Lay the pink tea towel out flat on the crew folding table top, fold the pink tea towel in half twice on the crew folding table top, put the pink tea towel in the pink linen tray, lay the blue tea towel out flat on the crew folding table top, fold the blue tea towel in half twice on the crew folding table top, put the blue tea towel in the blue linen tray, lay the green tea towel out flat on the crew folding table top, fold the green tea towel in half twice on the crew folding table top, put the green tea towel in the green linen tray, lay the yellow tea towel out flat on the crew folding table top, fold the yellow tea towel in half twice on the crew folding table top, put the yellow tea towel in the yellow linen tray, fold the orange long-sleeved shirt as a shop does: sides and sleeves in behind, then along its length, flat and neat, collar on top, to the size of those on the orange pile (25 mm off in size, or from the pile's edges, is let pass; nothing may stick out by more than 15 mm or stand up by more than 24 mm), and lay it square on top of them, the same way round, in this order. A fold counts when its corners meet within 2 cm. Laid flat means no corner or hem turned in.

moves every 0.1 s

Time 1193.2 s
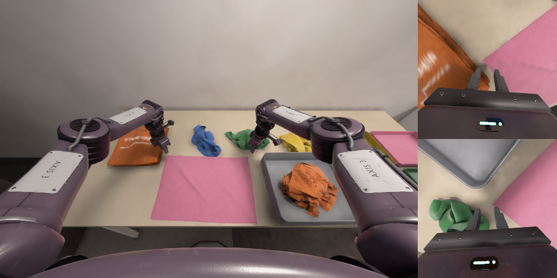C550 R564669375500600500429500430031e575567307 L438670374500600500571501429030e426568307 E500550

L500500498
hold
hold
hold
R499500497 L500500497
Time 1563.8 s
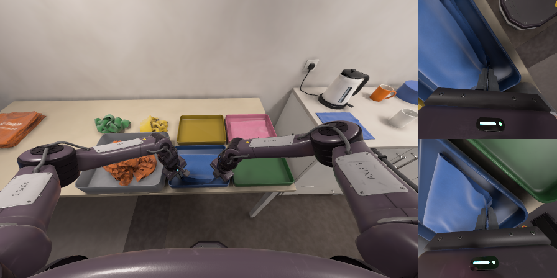C550 R510683342480597514565523428004e577568307 L462682341507600506435509424003e407577296 E500550

R501500499500500499504 L500502499500500500505
R501500499500500500510 L500502499500500500511
hold
R502500498 L499501498
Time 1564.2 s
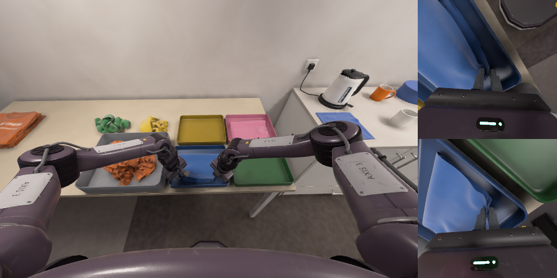C550 R510684342481597514565523428011e577568307 L461683341507600506435509424007e407577295 E500550

hold
hold
hold
R500499499500500500508 L501499499500500500508
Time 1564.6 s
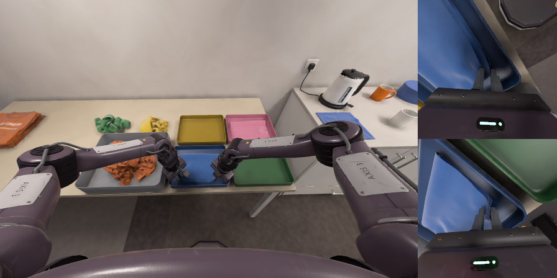C550 R511683342481597514565523428021e577568307 L461683340507600506435509424020e406577295 E500550

R501499498 L500499498
R502500497 L500499497
R503500496 L498499496
R504499494 L497499494
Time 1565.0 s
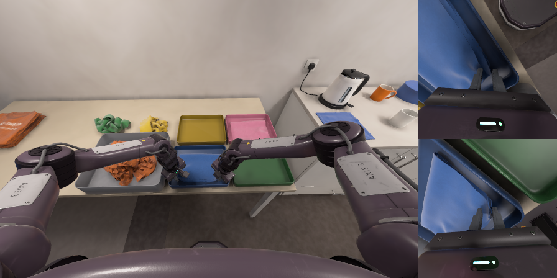C550 R511684340481597514565523428022e578568306 L461683339507600505435509424022e406577295 E500550

R505498492 L496499493
R505497492 L496498493
R504494494 L497494494
R503489496 L497489495
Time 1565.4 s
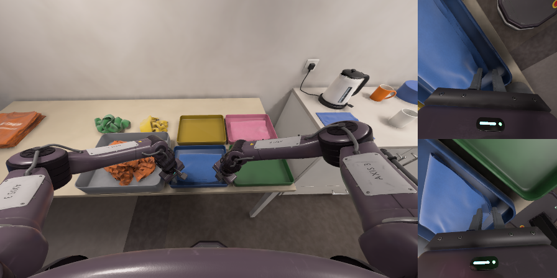C550 R513682338481597514565523428022e581567306 L459682337507600505435509424022e403576293 E500550

R502485497 L498484496
R502483498 L498482497
R502481497 L499481497
R502480496 L500480498e497489503
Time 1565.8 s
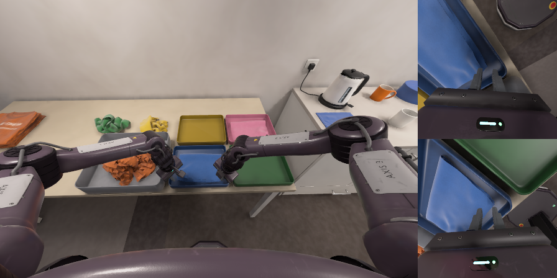C550 R514675337481597514565523428022e584563305 L458675336507600506435509424022e400573292 E500550

R501479497 L500478499
R500480498e502487501 L499478500
R501485499 L500484499
R501491499 L501491498
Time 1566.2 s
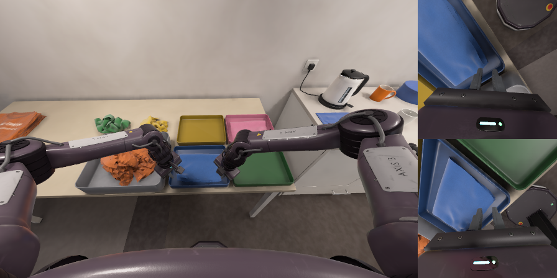C550 R514667337481597514565523428022e586558305 L458667336507600505435509424022e398568292 E500550

L501496499
R500498500
R500499499 L500499499
hold
hold
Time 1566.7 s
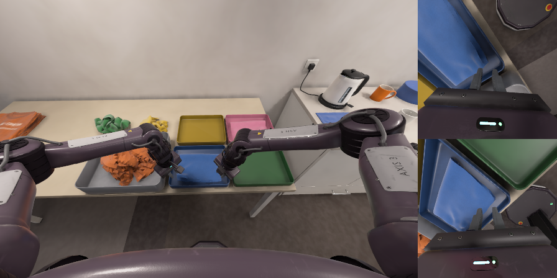C550 R514666337481597514565523428022e587558305 L458666336507600505435509424022e398568292 E500550

L501499499
R501499499
R501498499
hold
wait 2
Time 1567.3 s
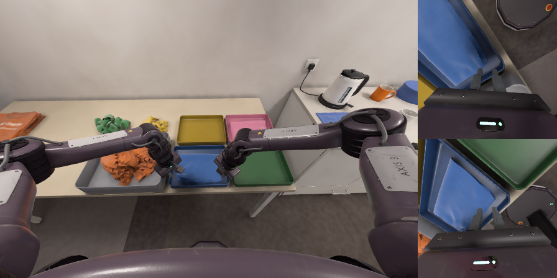C550 R514666337481597514565523428022e587557305 L458666336507600505435509424022e398568292 E500550

R501494500 L499493499
R501487502 L498485500
R501476505 L496472501
R501468507501499499500 L494463500500499499504
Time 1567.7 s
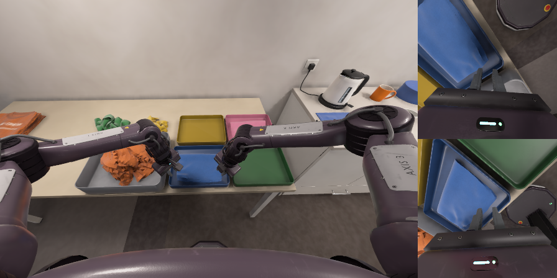C550 R514662338481597514565523428022e588555305 L458662336507600505435509424022e396565292 E500550

R503469507502496496500 L494464500499498496500
R504475506503493494500 L494472499497497492503
R505483505504490491500 L494482499495496488500
R506490504506487489504e484484506 L494489500495495486500
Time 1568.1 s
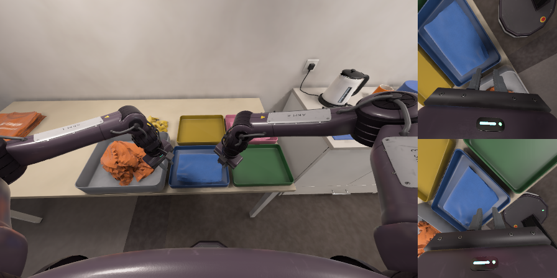C550 R516650342488598517574520436022e586547306 L455647337519598502440513421026e389561287 E500550

R506492503506486488500 L494492499495494485500
R507492503506486488500 L495491498495494484503
R508492503506486488500 L496490498495494484500
R509492503506486488503 L496491498495494484505
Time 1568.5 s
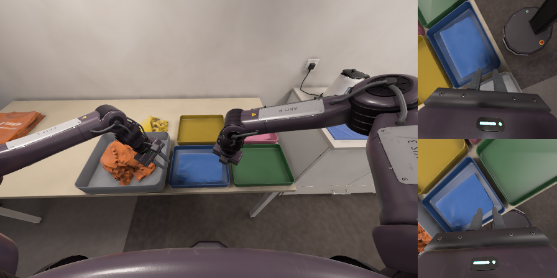C550 R519646343501597524589510455022e580540308 L452643336541591498451520415025e383561278 E500550

R508492504507486489500 L496491499495494484500
R508492503507486489500 L496491499494494484507
R507492503506487488500 L496490499494494484500
R507492504506487488500 L495491499495494484500
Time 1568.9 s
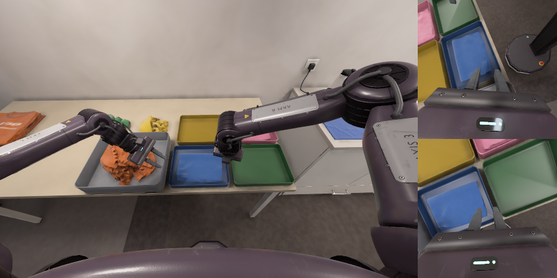C550 R522643345511593535597497475025e574536309 L450639337562578495465522409032e380562273 E500550

R507491504507486488500 L495490500495493484500
R507491503506486488500 L495489500495493484503
R507491504506486488505 L495489499495494484500
R507492504506486488500e485491500 L494489499495494484500
